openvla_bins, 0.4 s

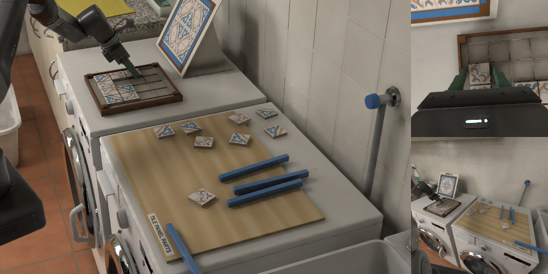R -243 -224 2021, 48 63 61, 36 49 -79, 62. Base. Camera 928, -1 -84 -54

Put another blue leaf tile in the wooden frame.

132 114 109 129 127 130 143 128 128 128
